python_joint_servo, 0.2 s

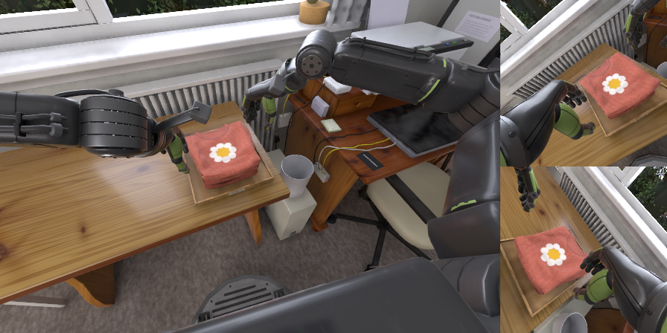R joints 98 52 -91 105 89 -56 18, 508 -147 163, -2 6 -100, 78 63 2, 42, tips 14 19 125, 21 75 125, 4 76 125, -13 76 121, -28 78 109. L joints 121 32 -112 129 68 -70 107, 421 59 164, 2 -13 -99, -100 -5 -1, 47, tips 15 -16 124, 21 -77 125, 4 -78 125, -13 -78 122, -28 -79 109. Torso joints 287. Base. Head -14 52. Camera 95 -19 509, 60 -15 -78, -25 -97 0
right.servo_j([1.717, 0.908, -1.594, 1.837, 1.550, -0.981, 0.306])
right.gripper.move(0.042)
right.move_thumb(0.014, 0.019, 0.125)
right.move_index(0.021, 0.075, 0.125)
right.move_middle(0.004, 0.076, 0.125)
right.move_ring(-0.013, 0.076, 0.121)
right.move_little(-0.028, 0.078, 0.109)
left.servo_j([2.120, 0.563, -1.956, 2.243, 1.188, -1.221, 1.875])
left.gripper.move(0.047)
left.move_thumb(0.015, -0.016, 0.124)
left.move_index(0.021, -0.077, 0.125)
left.move_middle(0.004, -0.078, 0.125)
left.move_ring(-0.013, -0.078, 0.122)
left.move_little(-0.028, -0.079, 0.109)
torso.move(0.287)
base.move(0.000, 0.000, 0.000)
head.move(-0.248, 0.900)

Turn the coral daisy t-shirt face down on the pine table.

right.servo_j([1.712, 0.854, -1.593, 1.722, 1.663, -0.976, 0.063])
right.move_thumb(0.015, 0.018, 0.125)
right.move_index(0.021, 0.076, 0.125)
right.move_ring(-0.013, 0.075, 0.121)
left.servo_j([2.123, 0.564, -1.955, 2.243, 1.192, -1.221, 1.872])
left.move_little(-0.028, -0.079, 0.110)
torso.move(0.286)
